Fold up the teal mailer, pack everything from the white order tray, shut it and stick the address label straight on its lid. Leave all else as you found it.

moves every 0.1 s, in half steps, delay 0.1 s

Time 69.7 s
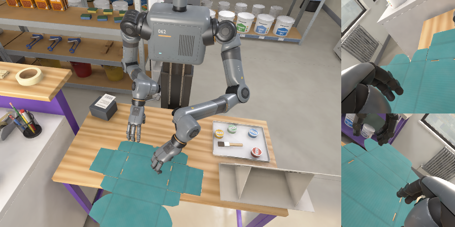C548 R471705409500600500478500402096t517487622i529606623m506607625r482607621e447681515 L500703364501600500585499552050t517486624i527420625m506420625r484420621e587663433

R500534500e499540497 L500534500e501538498
R500524500e500538496 L500524500e502534497
R500512500e499522497 L500512500e501520498
Re500506500
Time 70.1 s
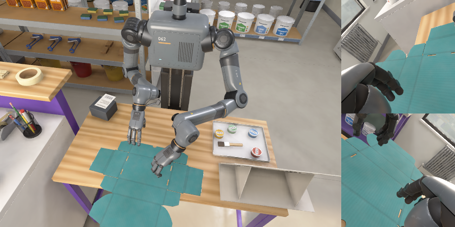C548 R471713409500600500478500402096t517487622i529606623m506607625r482607621e447689514 L500711364501600500585499552050t517486624i527420625m506420625r484420621e588672433

hold
hold
hold
hold
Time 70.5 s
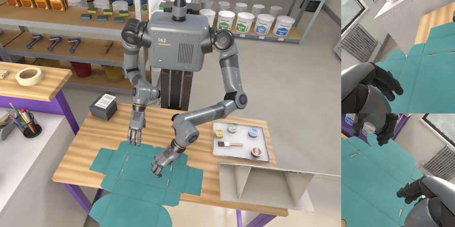C548 R471713409500600500478500402096t517487622i529606623m506607625r482607621e447690514 L500711364501600500585499552050t517486624i527420625m506420625r484420621e587672433

Rm500498500 L500500500
Rm500481499r501490501
Rm500456486r504458495
Ri500499500m500444464r505437468
Rm500458457r504448448
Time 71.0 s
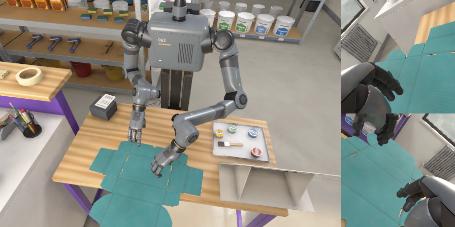C548 R471713409500600500478500402086t517487622i529606624m506574618r485579620e447690514 L500711364501600500585499552050t517486624i527420625m506420625r484420621e587672433

Rm500481468r501476454
Rr500496476
Rm500498494r500500492
Ri500499501m500500496 Li500502500m500501500r500501500
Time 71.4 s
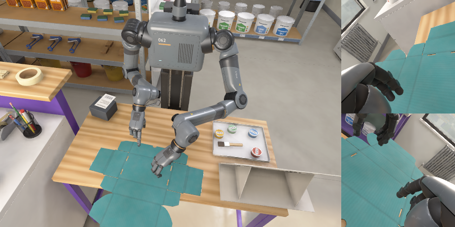C548 R471713409500600500478500402071t517487622i529605624m506544579r487540569e447690514 L500711364501600500585499552050t517486624i527420625m506420625r484420621e587672433

R502508501t500506502i499489502 L497512498t500495500i499506500m500505500r501506500
R502522501t500511502i498483500 L492530493r501510500
R503532502t500512502i499486499 L489542491i499507500m500505500r500505500
R503536502t500511499i499490492 L489544491t500496500m500505500r500505500
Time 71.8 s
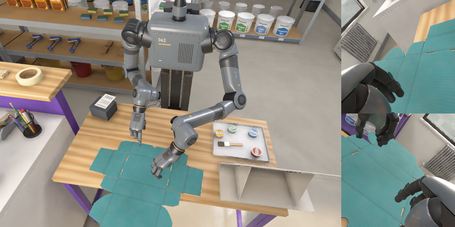C548 R471716409500600501478501402056t517495624i528591625m506544575r487540567e447690515 L499715363501600500585499552041t517482624i526426625m506424625r485427621e586673433

R506536501t500510494i499490486 L489544491t500496500m500505500
R506536501500498500500t500510490i499489486 L488544493t500496500
R505534503t500512485i499492491 L491542492t500497499i500502499m500501499
R505534503t500511488i500497497 L489542491i500501500m500501500
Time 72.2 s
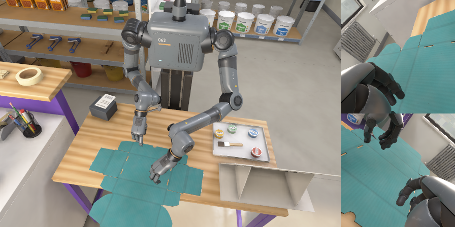C548 R472724410500600501479501402035t517509617i527577610m506544575r487540567e447690517 L496725361501600500585499552032t517478624i526429625m506430625r485430621e582674433

R503530502t500502499i500498499m500500499 L492534493t499499500
R501520498t500507500i499491497m500500497r500500498 L497522498i500499500
R501512498t500502498i500499500m500499500r500500499 L502518501
R500512500t501504498i500497500m500499499r500500499 L502516501
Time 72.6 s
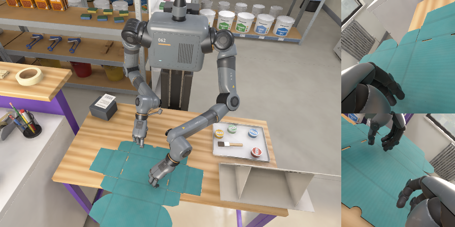C548 R473730410500600501479501402023t517518611i526570607m506544574r487540566e447689518 L495732360501600500585499552030t517477624i526430625m506430625r485430621e579675433

R500512500t501508496i500494499m500500497r500500497 L500516500
R500512500t500499499i500503501m500500501r500500501 L500516500
R500508500 L500512500
Lt500499500
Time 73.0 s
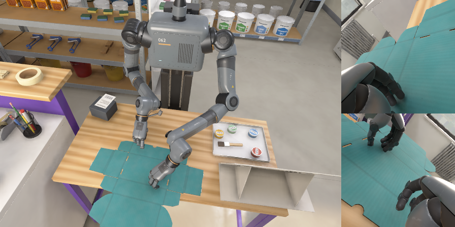C548 R473732410500600501479501402018t518522607i526570608m506544573r487540565e447689518 L495735360501600500585499552031t516477624i526430625m506430625r485430621e578675433

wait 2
Lt501499500
hold
R500504500497500501500
R499512502489500503500
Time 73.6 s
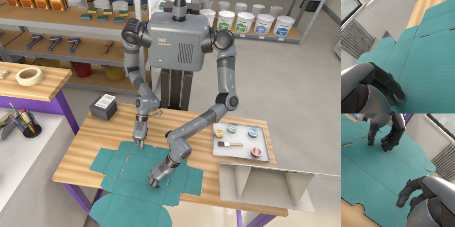C548 R473732410500600500479500402024t517518608i526574609m506543575r487540567e447689518 L495735360501600500585499552030t517477624i526430625m506430625r485430621e578675433

R500518504478500506500 Li500501500
R500520504476500505500
R501518505484500504500
R501514503492500502500
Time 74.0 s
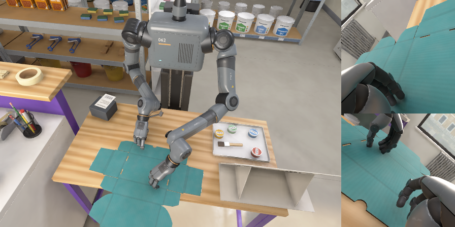C548 R473736410497599486479486403024t517518608i526574609m506543575r487540567e448687524 L495735360501600500585499552030t517477624i526430625m506430625r485430621e578675433

R500510500
R498506499
Lt501498499
hold
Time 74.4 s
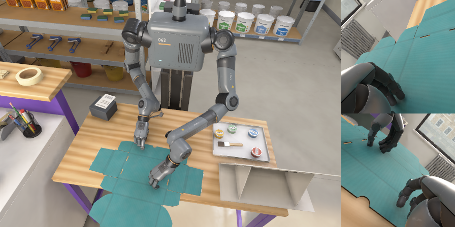C548 R473738411496599484480484403024t517518608i526574609m506543575r487540567e448687525 L495735360501600500585499552030t517477624i526430625m506430625r485430621e578675433

hold
R499500495 Lt500499500i500499500
R497500489 Lm500499500
R497500485
R497500485
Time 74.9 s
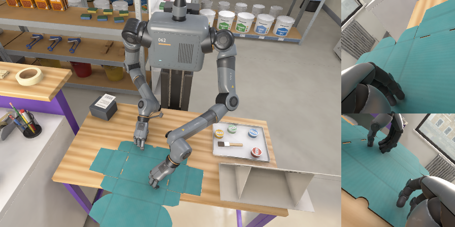C548 R472738410496599484480484403024t517518608i526574609m506543575r487540567e448687525 L495735360501600500585500552028t518475623i526431625m506430625r485430621e578675433

R496502486 Lt499501501
R495502485
R495500485 Li500499500
R496502486 Lt500502500
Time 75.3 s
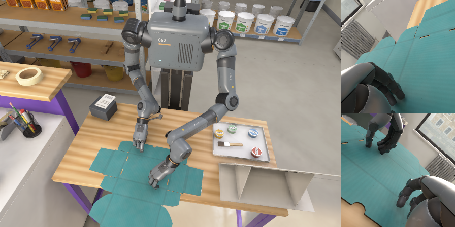C548 R472738407496599484480484403024t517518608i526574609m506543575r487540567e448688522 L495735360501600500585499552028t517475623i526430625m506430625r485430621e578675433

Rt500501500 Lt500503500
hold
Lt500504501
hold
R499500497 Lt501504501
R499496497t500502500
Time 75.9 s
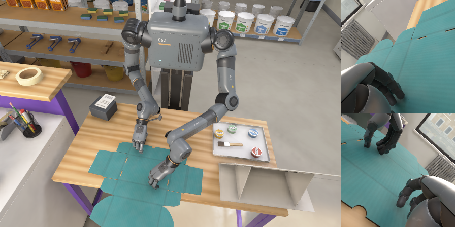C548 R471738405496599484480484403024t517518608i526574609m506543575r487540567e448689520 L495735360501600500585499552029t516475623i526430624m506430625r485430621e578675433

R499490497 Lt501504501
R499488497e492500498 Lt501505501
R501490498
R501488498t500499500
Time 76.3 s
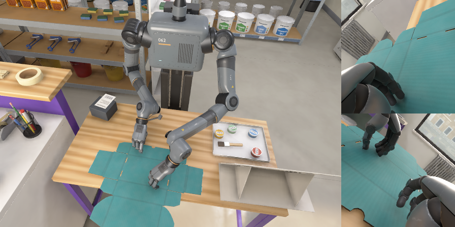C548 R471736405496599484480484403023t517519608i526574609m506543575r487540567e447689520 L495735359501600500585499552029t517475624i526430624m506430625r485430621e578675433

R499488497t500499500
R498490496 Lt501505500
R499490497
R499488497 Lt501505500
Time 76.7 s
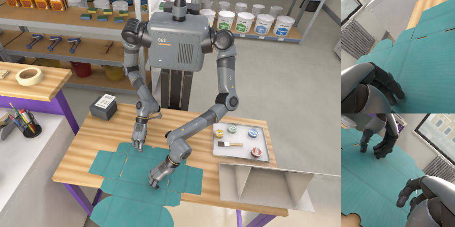C548 R471733404496599484480484403024t517519608i526574609m506543575r487540567e447689520 L495735359501600500585499552030t517476623i526430624m506430625r485430621e578675433

R501490498 Lt501505501
R501494498 Lt500503501
Lt500496500i500502500m500501500
Lt500492498i500504499m500503499
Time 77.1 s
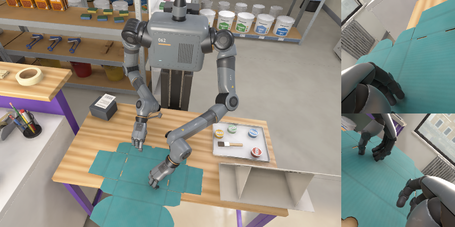C548 R471732404496599484480484403024t517518608i526574609m506543575r487540567e447689519 L495735360501600500585499552031t517477624i526430624m506430625r485430621e578675433

Lt499500500i500500501m500501500
R500502500 Lt500501500i500499500m500499500
R508508502503498499500 Lt500503501i500497501
R519514507505498499500 Lt500503501
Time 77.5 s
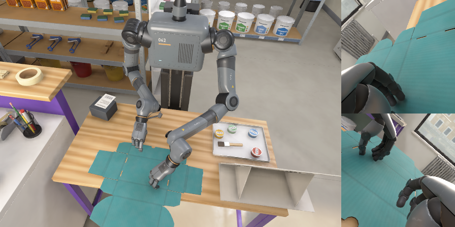C548 R472732404496599484480484403024t517518608i526574609m506543575r487540567e447689519 L495735360501600500585499552027t517475623i525432624m506431624r485430621e578675433

R524514510505496499500 Lt500503501
R525512508505496499500 Lt500503501i500497500
R521514508505496499500 Lt500504501
R518514506505498499500
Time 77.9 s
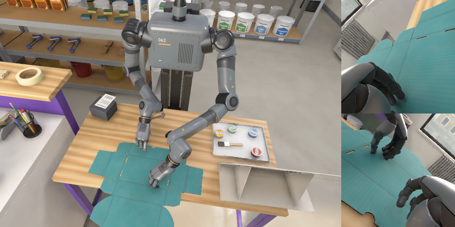C548 R477735406497599488482488402024t517518608i526574609m506543575r487540567e448689519 L495735360501600500585499552029t517475624i526430625m506430624r485430621e578675433

R511512504 Li500501500
R503510502 Lt500504500
R500510500
R498512499
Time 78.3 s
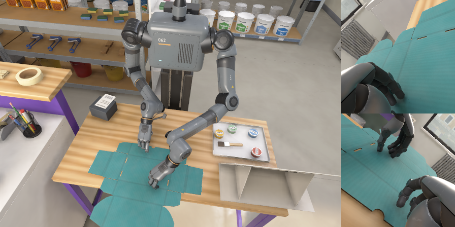C548 R478737407498600490483490402024t517518608i526574609m506543575r487540567e449690519 L495735360501600500585499552029t517475623i526430625m506430624r485430621e578675433

R501510498 Lt500505501
R503510499
hold
hold
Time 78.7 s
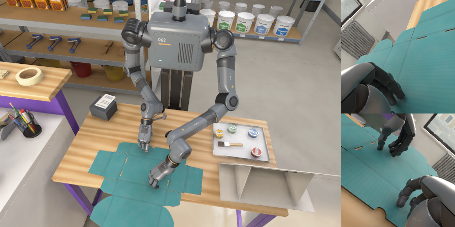C548 R479738407498600490483490402023t516519607i526574609m506543575r487540567e449690518 L495735360501600499585499552031t517477624i526430625m506430624r485430621e578675433

Rt501499501
R500508500500500500500
Rt502499502 Lt500503500
R499508497
R499508495
R501508491
R501508487 Lt500502501
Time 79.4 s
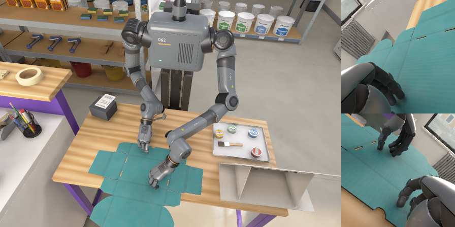C548 R478738407498600491483491402024t517518607i526574609m506543575r487540567e449690518 L495735360501600500585499552031t517477623i526430625m506430624r485430621e578675433

R499508486
R497508489497500501500
R498506492t501500501
R496506491496500502500
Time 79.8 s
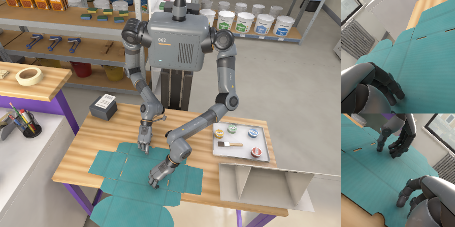C548 R479738405499600490483490402024t518518608i526574609m506543575r487540567e449690516 L495735360501600500585499552031t517477624i526430625m506430624r485430621e578675433

R497506489495500501500 Lt500502500
R498504492495500501500
R497502494t500501501
R497502494496500502500
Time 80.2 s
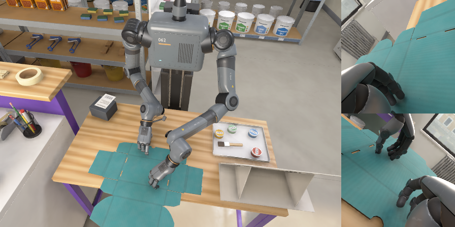C548 R478738403498599488483488402025t518517608i526574609m506543575r487540567e449690516 L495735360501600500585499552031t517477624i526430625m506430624r485430621e578675433

R498500492t500502500
R497498494496500500500t500503500
R498496492t500504499
R499492495497502501500 Lt500501500
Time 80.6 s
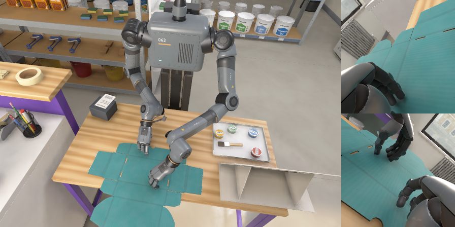C548 R478738403497599486484486402026t518516609i526574609m506543575r487540567e449690516 L495735360501600500585499552031t516477624i526430625m506430624r485430621e578675433

R500492496497502501500t500504499
R500496496497500501500t500504499 Lt501501500
Rt500500499
hold
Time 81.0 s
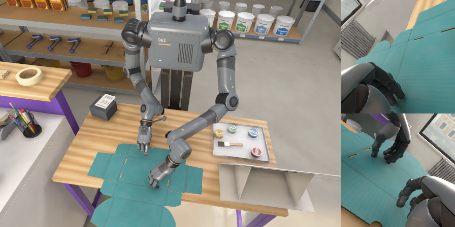C548 R478736402497599484483484403022t518520608i526574609m506543575r487540567e450690516 L495735360501600500585499552031t516477623i526430625m506430624r485430621e578675433

Rt500498500
R497498501 L502506501500498500500
R490492506492498502500e484494516 L502496497496490507500
R482484510484496504500 L500486488490480513500t501500501
R480482514482496503500 L498480480488478516500
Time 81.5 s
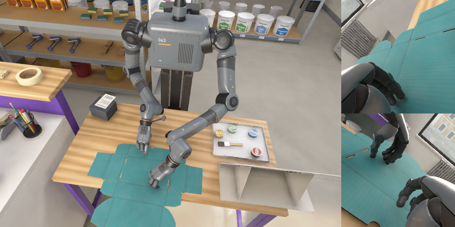C548 R477735402496598481484481403023t518519608i526574609m506543575r487540567e448690517 L495735359499600499584501555031t517478623i526430625m506430624r485430621e578676434

R480482514483496501500 L493480473487480518500t500499500
R484490511 L486490457485482517500
R490498508 L479498441485484514500
R492500505 L473502431483486513500
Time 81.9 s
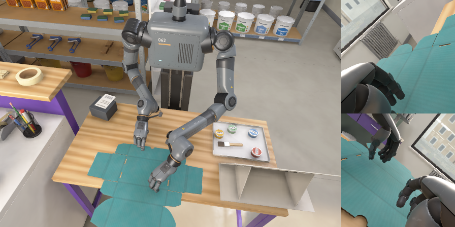C548 R473732404495595470487470405024t518519608i526574609m506543575r487540567e445687524 L493731352488599488573517566030t517477624i526430625m506430624r485430621e576679438

R493500508 L472504430482488515500
R492500509 L471502432484488516500
R492498509 L472498433482486515500
R495498509 L472500433483486513500
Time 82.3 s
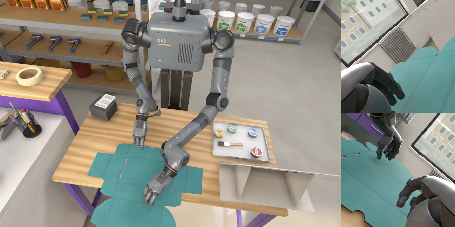C548 R471732406495595471487470405024t518519608i526574609m506543575r487540567e444686526 L486731337479595475564533570030t517477624i526430625m506430624r485430621e564677435

R496500507 L475504436486488512500
R497500505 L483502458489492510500
L493500484
hold
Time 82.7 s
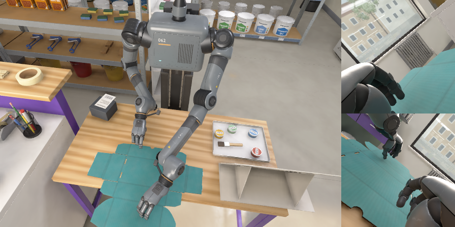C548 R470732407495595471487470405024t518519608i526574609m506543575r487540567e444685528 L481732324473589464554545571030t517477624i526430625m506430624r485430621e548669430

R502500501 L502498501498500499500
hold
hold
Ri500496502m500496499r500496500
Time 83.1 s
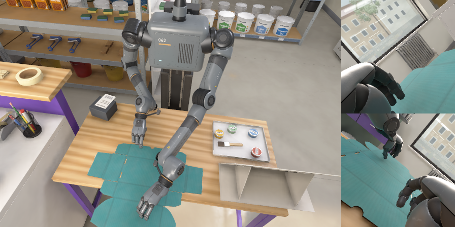C548 R470732408495595471487470405024t518519608i526574609m506543575r487540567e443685528 L481731323473589463554546571030t517477624i526430625m506430624r485430621e547669430

Ri500494502m500499504r500500505
Ri500494502m500503508r500502507
Ri500498502m500503508r500502508
Ri501511503m500504508r500502508
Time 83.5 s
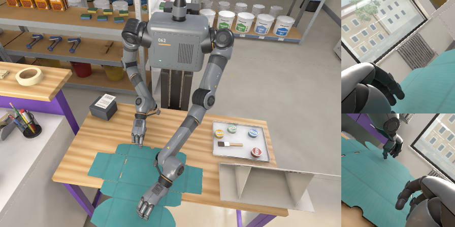C548 R470732408495595471487470405020t518519608i526569611m506542579r487540571e443685528 L481731323473589463554546571030t517477624i526430625m506430624r485430621e547668430

Rm500504508r500503508
Ri501512502m500505508r500504508
Ri501512501m500505508r500504508 L500500500
Ri501512501m500506508r500505508
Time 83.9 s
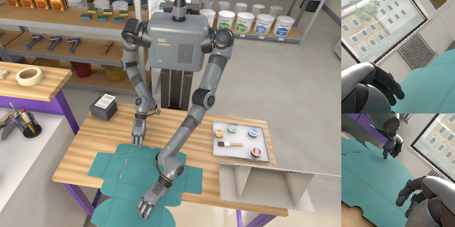C548 R470732408495595471487470405028t518519608i527580614m506548589r487543581e443685528 L481731323473589463554546571030t517477624i526430625m506430624r485430621e547668430

Ri501512500m500507507r500505507
Ri501513499m500507507r500506507
Ri501513498m500508507r500507507
Ri501511499m500508506r500507507
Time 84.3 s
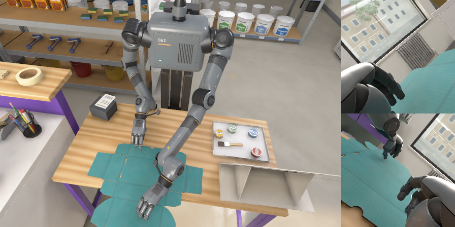C548 R470732408495595471487470405040t518518608i528595615m506555599r487549591e443685528 L481731323473589463554546571030t517477624i526430625m506430624r485430621e547668430

R498504499i501507499m500509506r499508506 L500504500
R498506499i501505500m500509506r499508506 L501508498
R498508499i501504500m500510505r499509506 L499510497
R498508499i501504500m500510505r499509505 L498510499
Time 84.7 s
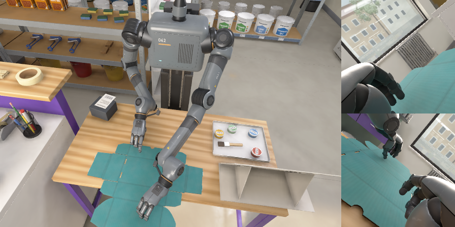C548 R470732408495595471487470405051t518518608i529607614m506566607r486558599e444685528 L481732323473589463554546571030t517477624i526430625m506430624r485430621e546667429

R501508498i501504500m500511504r499510505 L498508499
R501510498i501504500m500511503r499510504 L500510500
R500510500i501504500m500512503r499510504 L497510501
R498508499i501504500m500512502r499511503 L500510500
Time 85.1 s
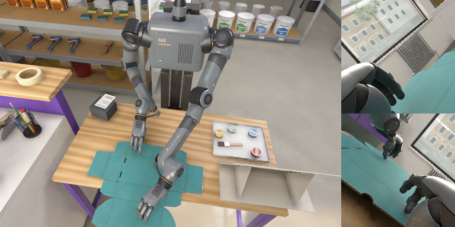C548 R470734407495595471487470405060t518518608i530612614m506579613r485570606e444685527 L480734323473589463554546571030t517477624i526430625m506430624r485430621e542664428

Ri501504500m500512502r499511502 L504506498
Ri501504499m500512501r499512502
Ri501504499m500513500r499512501 Lt499501500
Ri501504499m500513499r499512500
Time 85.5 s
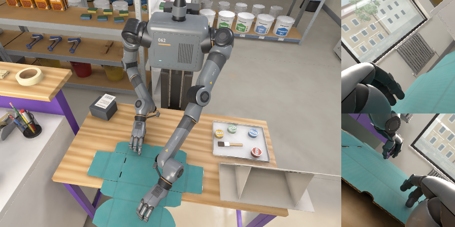C548 R470735407495595470487470405071t518518608i530618613m506594615r484584609e444686527 L480736323473589463554546571029t517475623i526430625m506430624r485430621e540661427

Ri501504499m500513498r499511500 Lt499502500
Ri501504499m500508500r499508500
Ri501504498m500504501r500505501
Ri501504498m500502502r500504501
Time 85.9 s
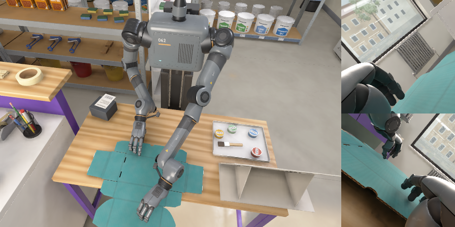C548 R470735407495595471487470405081t518518608i531623612m506610614r483598610e444686527 L481736323473589463554546571030t517476623i526430625m506430624r485430621e540661427

Ri501504498m500503502r500504501
R500500493m500503501r500504501
R497500485i501503499m500504501r500504501
R499500478i501503498m500504501r500504501
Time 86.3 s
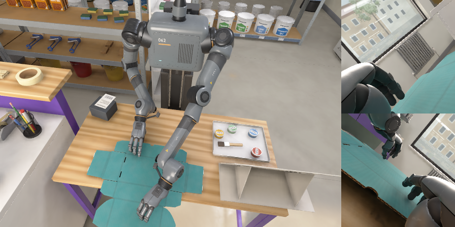C548 R470735406495595471487470405086t518518608i532629609m506614616r482604611e444686527 L481736323473589463554546571030t517476623i526430625m506430624r485430621e540661427

R498500476i501504498m500504500r500504501 Lt500501501
R498500476i501504497m500505500r500504501
R495500476m500505500r500504500
R497500477i500501499m500504500r500504500
